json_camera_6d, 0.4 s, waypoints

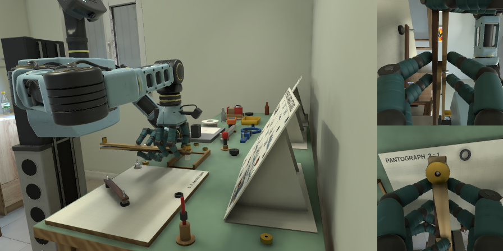R -41 74 765, 6 98 20, -46 20 -86, 12, tips 18 -15 128, 19 13 128, -19 13 129, -19 -14 129. L -130 67 809, -46 20 -87, -5 -98 -19, 17, tips 19 16 131, 19 -17 130, -19 -18 131, -19 17 130. Base. Camera 326, -5 -98 -20
{"right": {"position": [-0.041, 0.074, 0.765], "rotation": [0.884, 0.044, -0.465, -0.464, 0.202, -0.863], "gripper": 0.012, "thumb": [0.018, -0.015, 0.128], "index": [0.019, 0.013, 0.128], "middle": [-0.019, 0.013, 0.129], "ring": [-0.019, -0.014, 0.129]}, "left": {"position": [-0.130, 0.067, 0.809], "rotation": [0.887, 0.045, -0.459, -0.051, -0.980, -0.194], "gripper": 0.017, "thumb": [0.019, 0.016, 0.131], "index": [0.019, -0.017, 0.130], "middle": [-0.019, -0.018, 0.131], "ring": [-0.019, 0.017, 0.130]}, "base": [0.000, 0.000, 0.000]}

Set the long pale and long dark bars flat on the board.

{"right": {"position": [-0.041, 0.075, 0.765], "rotation": [0.884, 0.047, -0.465, -0.464, 0.201, -0.862], "gripper": 0.000, "thumb": [0.018, 0.002, 0.121], "index": [0.019, -0.014, 0.113], "middle": [-0.019, -0.015, 0.112], "ring": [-0.019, 0.015, 0.112]}, "left": {"position": [-0.130, 0.067, 0.808], "rotation": [0.887, 0.046, -0.459, -0.051, -0.979, -0.195], "gripper": 0.026, "thumb": [0.019, 0.021, 0.131], "index": [0.019, -0.021, 0.131], "middle": [-0.019, -0.021, 0.132], "ring": [-0.019, 0.020, 0.131]}, "base": [0.000, 0.000, 0.000]}
